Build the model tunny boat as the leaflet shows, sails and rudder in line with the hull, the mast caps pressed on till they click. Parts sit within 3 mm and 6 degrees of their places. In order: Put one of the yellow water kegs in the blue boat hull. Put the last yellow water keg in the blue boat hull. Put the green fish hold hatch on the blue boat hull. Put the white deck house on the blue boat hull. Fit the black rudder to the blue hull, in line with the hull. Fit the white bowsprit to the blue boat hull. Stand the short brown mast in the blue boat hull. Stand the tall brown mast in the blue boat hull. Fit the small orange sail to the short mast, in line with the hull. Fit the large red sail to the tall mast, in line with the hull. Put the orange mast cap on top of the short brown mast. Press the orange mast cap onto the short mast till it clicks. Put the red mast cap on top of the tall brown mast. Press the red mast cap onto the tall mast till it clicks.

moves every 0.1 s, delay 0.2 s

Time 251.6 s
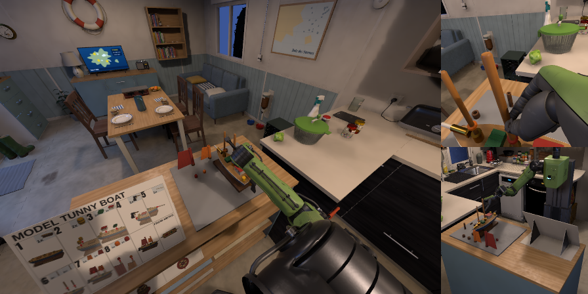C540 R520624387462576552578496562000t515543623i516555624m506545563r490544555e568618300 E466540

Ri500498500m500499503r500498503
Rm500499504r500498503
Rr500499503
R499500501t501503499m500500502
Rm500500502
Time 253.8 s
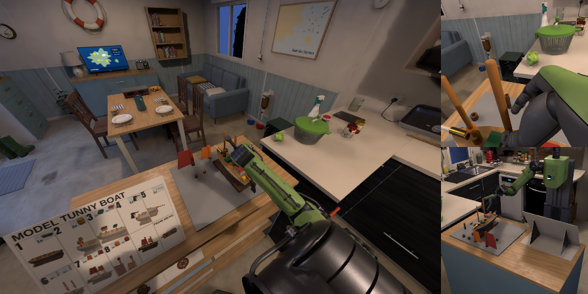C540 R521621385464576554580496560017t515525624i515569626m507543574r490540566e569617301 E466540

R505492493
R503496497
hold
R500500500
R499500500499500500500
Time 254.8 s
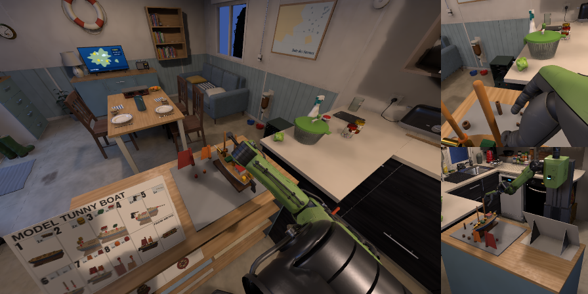C540 R524615382468576556584495555017t515525624i515569626m507543574r490540566e571614302 E466540

R494461505505497497500
R493461509504496496500t500499500
R492466513502496495500
R491474518499495496500
R489482521497495496500
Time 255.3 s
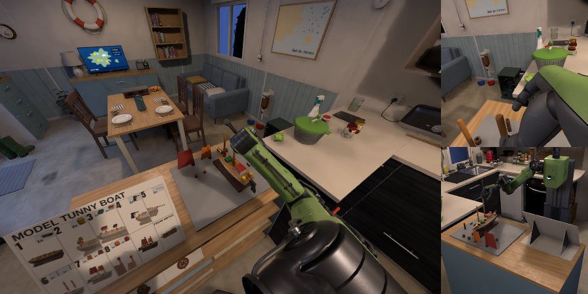C540 R521598385469574560580487558025t515519624i515575626m507543574r490540566e567611309 E466540

R485491526495493496500
R480499529493491495500
R475506531491489495500
R470512530490488495500
R467518528490487495500
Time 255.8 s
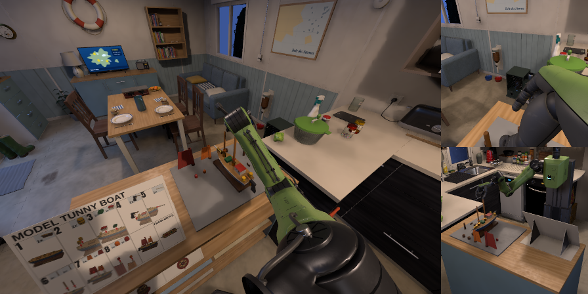C540 R513592397468581549571486569026t515519624i515575626m507543574r490540566e552608319 E466540

R465522526491485495500
R466526525493485494500
R467529524494484494500
R470534522495485493500
R474538521496485493500
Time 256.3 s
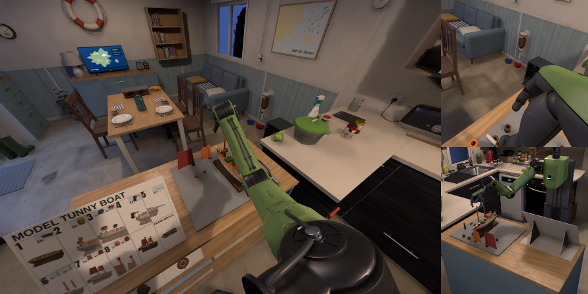C540 R497603411468591526550493586026t515519624i515575626m507543574r490540566e532604325 E466540

R482543518498487493500
R489546515499489494500
R495548512500490494500
R499546509501491494500
R501538505501493495500
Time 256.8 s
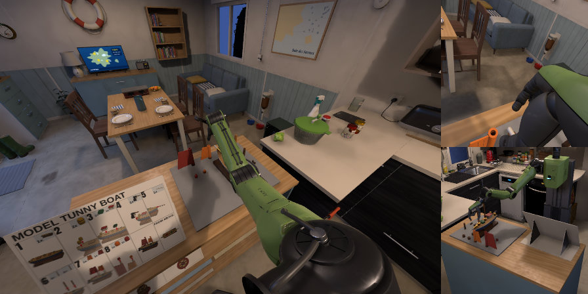C540 R486623420474596513527494596026t515519624i515575626m507543574r490540566e521601326 E466540

R501527502501496497500
R501513501
hold
R501500500500500500500
hold
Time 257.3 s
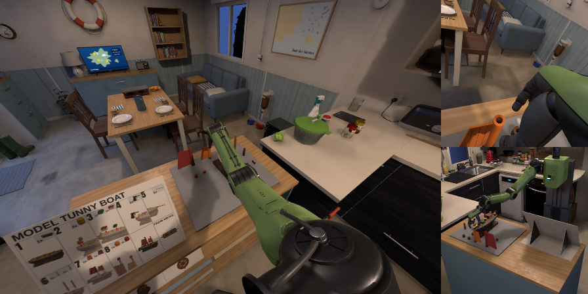C540 R486638422479597512518492598026t515519624i515575626m507543574r490540566e520602325 E466540

R500501500
R497505502500499500500
R494510504500498500500
R492514505500497500500
R492516505500497500500
R494515504
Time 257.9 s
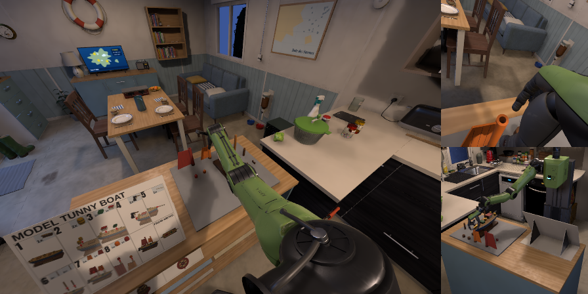C540 R485640423479597511516492598026t515519624i515575626m507543574r490540566e518601326 E466540

R496512502500499500500
R498507500500499500500
hold
hold
Rt500504500i500495500
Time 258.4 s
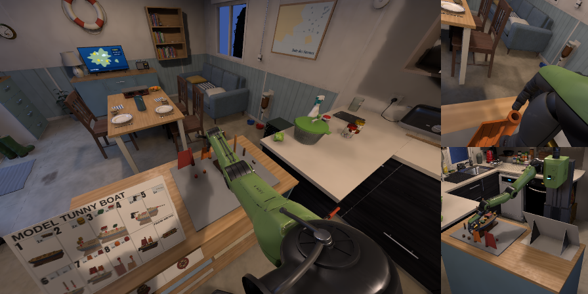C540 R483646425478597510513492599026t515519624i515575626m507543574r490540566e515597328 E466540

Rt500505500i500494500
Ri500494500
Rt500504500i500494499
Rt500503500i500494499
Rt500503500i500495500
Rt500504500
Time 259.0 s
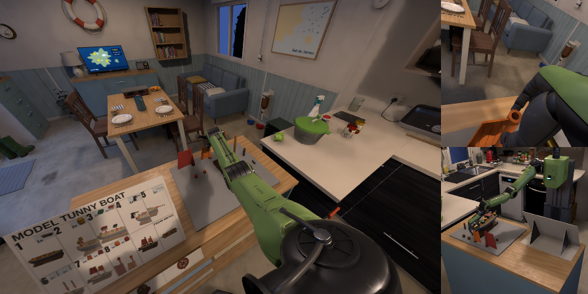C540 R483646425478597511513492599017t515524624i515568625m507543574r490540566e515598327 E466540

Ri500497500
Rt500504500i500495500
Rt500504500i500495500
Rt500504500i500499500
Rt500503499i501496498
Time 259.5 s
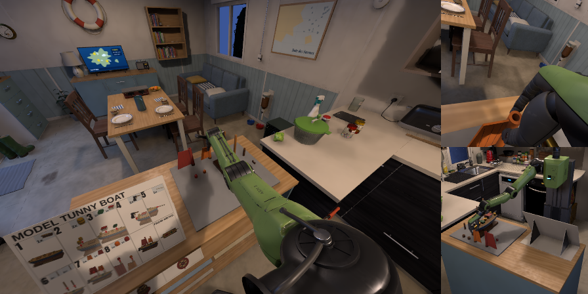C540 R483646425478597511513492599009t515529624i516562625m507543574r490540566e515598327 E466540

Rt501509497i502489496m500500498r500500498
Rt501515495i503483494m500500497r500500497
Rt502517495i503482494m500500497r500500497
Rt501516495m500500497r500500497
Rt501517495m500500497r500500497
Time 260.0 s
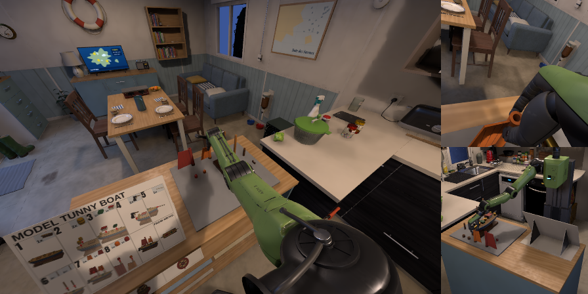C540 R483646425478597511513492599005t515531624i516559625m507544573r490540564e515598327 E466540

Ri502482493m500500497r500500497
Rt502517494m500500497r500500497
Rm500500497r500501497
Rm500500497r500501497
Rm500500497
